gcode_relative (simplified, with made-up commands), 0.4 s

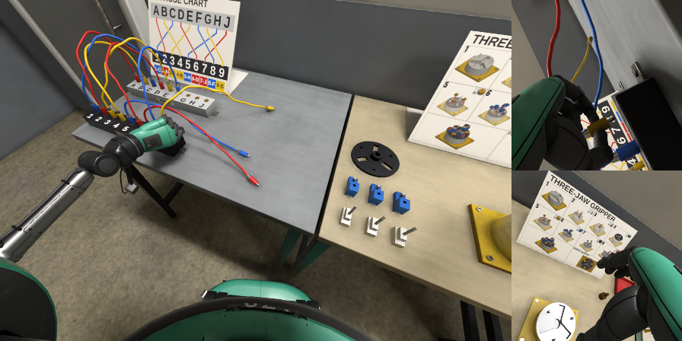R 297 -500 422, 1 0 -100, 86 -51 1, 96, tips 15 -12 123, 21 106 124, 4 106 125, -13 107 122, -28 104 102. L 549 308 75, 92 26 -29, -26 97 4, 3, tips 21 -33 106, 18 -56 109, 7 -45 62, -10 -43 56, -22 -42 51. Base. Head 5 48. Camera 127 7 473, 57 6 -82, 8 -100 -1

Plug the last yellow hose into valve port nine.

T2 G91 G1 X-0.8 Y-1.1 Z-5.3 A2.5 B0.2 C0.0 S0.0
T2 M100 (thumb) -1.1 -0.1 0.0
T2 M100 (index) 1.0 0.8 -1.7
